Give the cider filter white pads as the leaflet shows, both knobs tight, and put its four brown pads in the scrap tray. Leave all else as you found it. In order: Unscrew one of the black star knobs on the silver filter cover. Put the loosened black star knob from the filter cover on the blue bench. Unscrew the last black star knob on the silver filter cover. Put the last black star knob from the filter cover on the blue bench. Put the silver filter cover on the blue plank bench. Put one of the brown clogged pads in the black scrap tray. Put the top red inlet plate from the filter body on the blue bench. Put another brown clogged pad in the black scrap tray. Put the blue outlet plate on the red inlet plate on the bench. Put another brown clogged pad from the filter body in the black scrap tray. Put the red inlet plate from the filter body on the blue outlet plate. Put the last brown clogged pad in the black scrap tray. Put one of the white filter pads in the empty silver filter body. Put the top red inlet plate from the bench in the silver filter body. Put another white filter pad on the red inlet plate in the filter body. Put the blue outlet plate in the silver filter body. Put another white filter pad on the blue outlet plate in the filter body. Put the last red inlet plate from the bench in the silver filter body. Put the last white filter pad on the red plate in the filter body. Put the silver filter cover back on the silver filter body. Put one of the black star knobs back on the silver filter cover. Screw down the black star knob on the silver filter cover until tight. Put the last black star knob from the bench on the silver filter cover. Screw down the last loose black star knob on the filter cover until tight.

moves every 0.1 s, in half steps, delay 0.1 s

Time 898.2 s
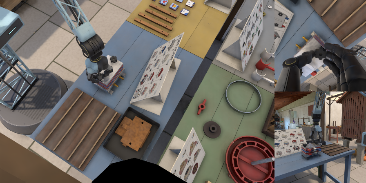C566 R454772396500600500400500496032t500472676i530520677m500528679r470522678e389632460

R497502501500598500500t500505499m500492498
R499500502500584500500i500501500e509532539
R499500502500550500500t500505499m500493498r500501500
Rt500505499
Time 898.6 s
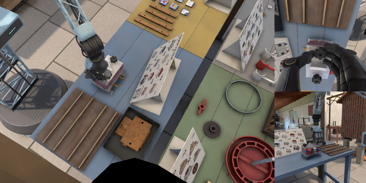C566 R454772396501600500417501556032t500472676i530520677m500527679r470521678e390637468

hold
Rt500504499
Rm500494498
Rt500502499m500497499
R499500502t500499500m500501500
R499496502i500501500r500501500
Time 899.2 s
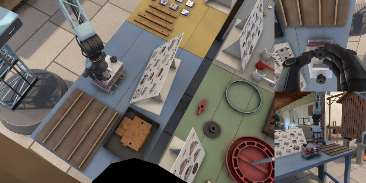C566 R454772396501600500419501558034t500471676i530520678m500528679r470522678e390637468

R500492500502496501500t500499500m500501500
R500488500502468501500t500499500i500502500m500501500r500502500
R500488500500430500500t500498500i500503500m500503500r500503500
R500490500500406500500t500494499i500508500m500505499r500508500
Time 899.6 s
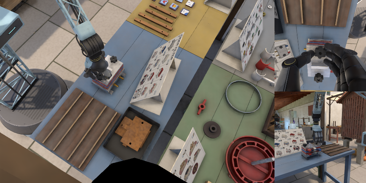C566 R454770396500600500408500539038t500469676i530522678m500530679r470524678e389634465

R497494501500400500500t500491499i500513500m500507499r500511500
R500498500500400500500t500491499i500512500m500507499r500511500e489470460
R499498502500400500500t500495500i500509500m500504499
R499500502500400500500t500499500
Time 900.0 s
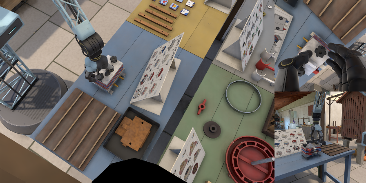C566 R454769396500600500405500469053t500460676i530535678m500537678r470535678e387627456

R500498500500398500500
R498500499500396500500
R499498502500396500500
R497500501500398500500
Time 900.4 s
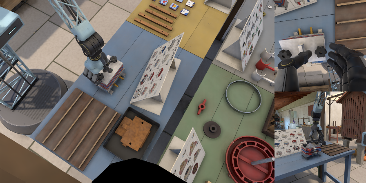C566 R454769397500600500449500414053t500461676i530537678m500537678r470536678e385621446

R497498501502398501500e491478452
R498498499502396501500
R498498499502394501500
R498500499501394498500
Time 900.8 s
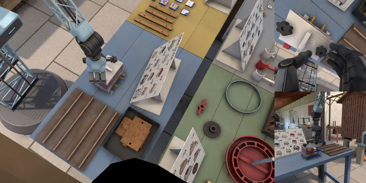C566 R453769397499600500511500401053t500461676i530537678m500537678r470536678e383618439

R499500497501394498500
R498500499500394500500
R498500499500394500500
R498500499502392501500
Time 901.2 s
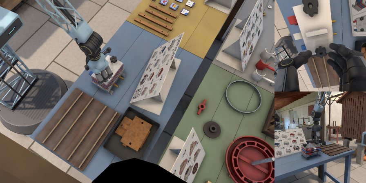C566 R453769396500600500582500442053t500461676i530537678m500537678r470536678e381614425

R499498497502392501500e492494450
R499500497500390500500
R500500500500388500500
R501500498500388500500
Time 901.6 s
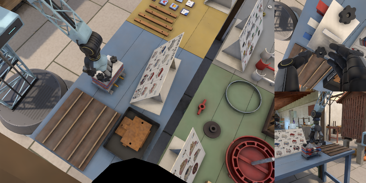C566 R453769396500600500599500517053t500461676i530537678m500537678r470536678e379613415

R502500496502388501500
R501504498500388500500
R498508499500388500500
R500512500500388500500
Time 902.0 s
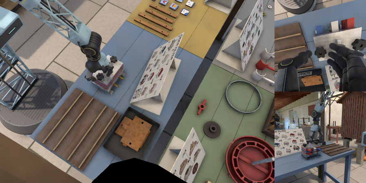C566 R453770396500600499557501582053t500461676i530537678m500537678r470536678e377614403

R501512498502394501500
R501506498502428501500
hold
hold
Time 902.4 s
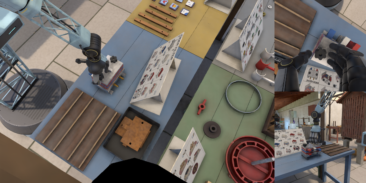C566 R453771395500600500509500600053t500461676i530537678m500537678r470536678e377616395

hold
R500502500500500500500
Rt500503500i500498500m500498500r500497500
Rt500506500i500494500m500494500r500494500
